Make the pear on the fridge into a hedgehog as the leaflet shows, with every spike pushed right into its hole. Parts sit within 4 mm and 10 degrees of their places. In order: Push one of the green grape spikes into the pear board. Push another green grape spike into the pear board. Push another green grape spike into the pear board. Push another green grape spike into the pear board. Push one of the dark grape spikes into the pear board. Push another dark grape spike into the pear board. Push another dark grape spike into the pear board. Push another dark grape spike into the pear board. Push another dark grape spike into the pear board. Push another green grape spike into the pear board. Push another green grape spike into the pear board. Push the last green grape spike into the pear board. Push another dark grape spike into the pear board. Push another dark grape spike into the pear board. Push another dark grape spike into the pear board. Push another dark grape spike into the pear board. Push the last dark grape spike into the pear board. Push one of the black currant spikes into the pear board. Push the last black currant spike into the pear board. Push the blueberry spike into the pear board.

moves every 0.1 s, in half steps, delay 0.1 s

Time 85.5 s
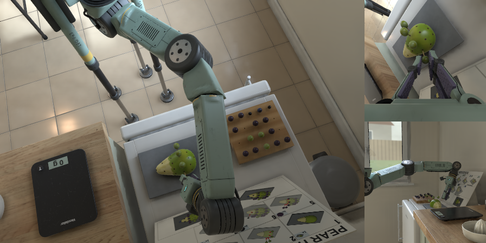C570 R493692274470588537585542468016e496640340

hold
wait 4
R500500502
R498502502
R498502502
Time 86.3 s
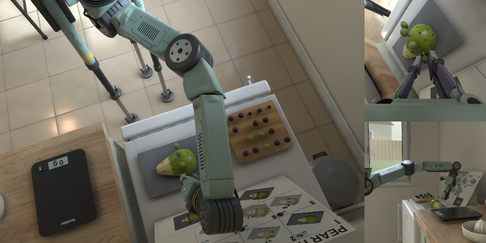C570 R493692274470588537585542469016e496640341

R498502502
R498504504
R500504506
R500504504
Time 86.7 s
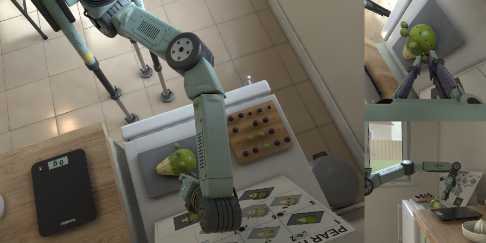C570 R492693275470588537585542469016e497639341

R500504504
R498506504
R498506506
R498506506
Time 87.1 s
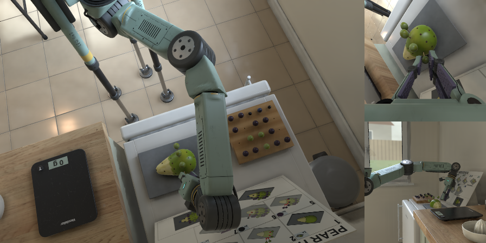C570 R492694276470588537585542469016e498639343

R498506508
R498508508
R498508510
R500506508
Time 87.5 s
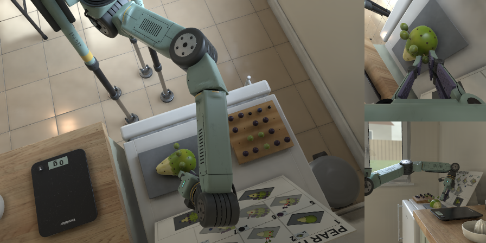C570 R492695277470588537585542469016e499639344

R500506506
hold
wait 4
R500504502
R500502502
